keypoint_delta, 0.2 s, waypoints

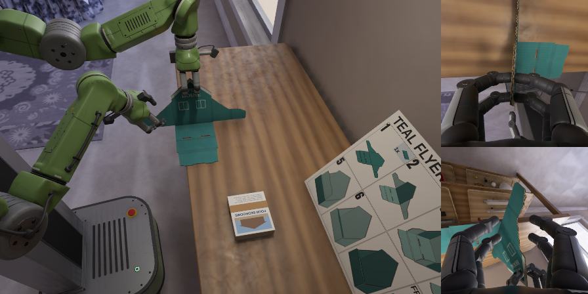R -205 591 607, 27 80 54, -48 -38 79, 51, tips 19 -34 146, 18 33 146, -18 33 147, -18 -33 147. L -86 543 661, 2 99 -12, 15 -12 -98, 0, tips 18 5 129, 18 -9 129, -18 -9 129, -18 6 127. Base. Camera 1406, 1 78 63, 100 -1 0

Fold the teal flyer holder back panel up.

R496503516502501496498497503t500500500i500500500m500500500r500500500 L498502507502499494502500494t500487490i500520486m500522484r500483488 B500500500
